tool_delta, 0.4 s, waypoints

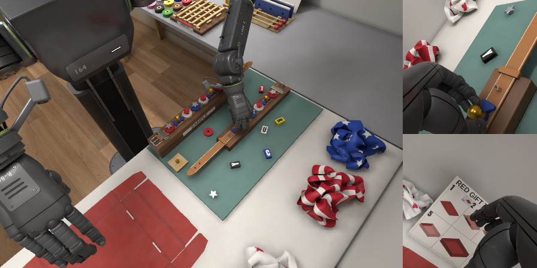R -198 322 91, 0 100 0, 67 0 -74, 81, tips 13 -10 103, 18 89 104, 3 89 105, -11 90 102, -24 88 86. L 57 659 470, 0 100 1, -35 0 94, 15, tips 13 -25 104, 20 -53 105, 5 -53 105, -9 -34 55, -18 -33 50. Base. Camera 723, -8 83 55, 100 9 0

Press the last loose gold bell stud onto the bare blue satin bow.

R500500500 L500500500500500500492t500496500i500504500m500504500r500499498l500500498 B500500500
